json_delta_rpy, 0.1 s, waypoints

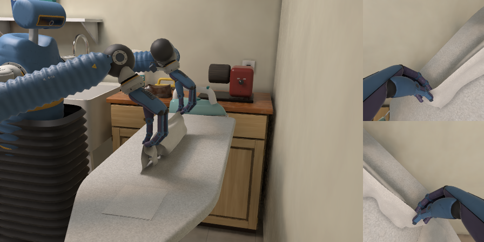R 739 -477 980, -9 0 -100, 100 -3 -9, 2, tips 15 30 145, 24 48 142, 7 45 143, -10 42 138. L 748 -131 981, -9 0 -100, -100 3 9, 0, tips 15 -35 144, 24 -50 142, 6 -49 142, -11 -44 138. Camera 1007 -1290 1294, -21 94 -29, 98 22 2

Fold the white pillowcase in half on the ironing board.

{"right": {"position": {"x": 34.8, "y": -1.7, "z": -25.8}, "rotation": {"roll": -0.2, "pitch": 2.4, "yaw": 0.0}, "grip": 0.00, "thumb": {"thumb_x": 0.5, "thumb_y": 15.6, "thumb_z": -1.2}, "index": {"index_x": -2.3, "index_y": -7.7, "index_z": -3.8}, "middle": {"middle_x": -0.9, "middle_y": -5.4, "middle_z": -2.5}, "ring": {"ring_x": 0.0, "ring_y": -0.1, "ring_z": 0.0}}, "left": {"position": {"x": 36.3, "y": -0.7, "z": -26.0}, "rotation": {"roll": 0.0, "pitch": 2.4, "yaw": 0.0}, "thumb": {"thumb_x": 1.1, "thumb_y": -16.7, "thumb_z": -2.0}, "index": {"index_x": -2.2, "index_y": 8.7, "index_z": -3.9}, "middle": {"middle_x": 0.5, "middle_y": 4.4, "middle_z": -2.1}, "ring": {"ring_x": 0.1, "ring_y": -0.4, "ring_z": -0.2}}}
